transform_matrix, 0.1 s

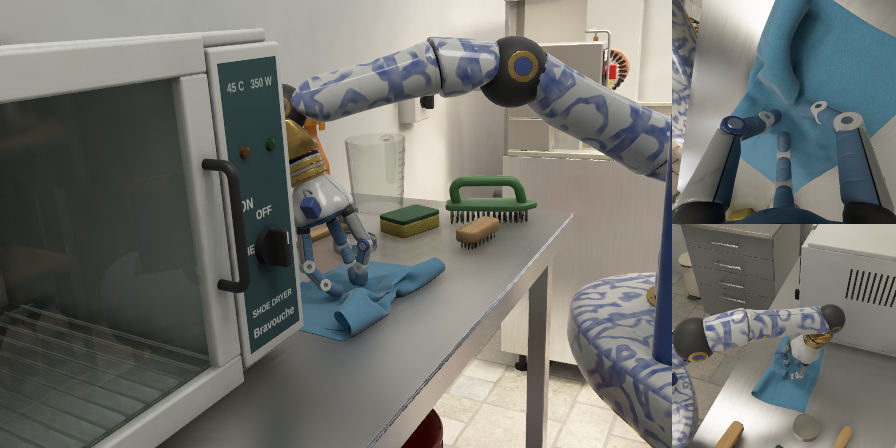R 130 520 28, -29 -28 -92, 66 64 -40, 27, tips 0 -12 147, 23 13 147, -23 13 147. Camera -704 714 374, 93 -20 -30, -23 -97 -7
matrix: -0.694 0.661 -0.285 0.130 0.720 0.637 -0.277 0.520 -0.001 -0.397 -0.918 0.028; gripper: 0.027; thumb: 0.000 -0.012 0.147; index: 0.023 0.013 0.147; middle: -0.023 0.013 0.147

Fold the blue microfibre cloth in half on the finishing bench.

matrix: -0.691 0.668 -0.277 0.136 0.723 0.642 -0.257 0.526 0.006 -0.378 -0.926 0.030
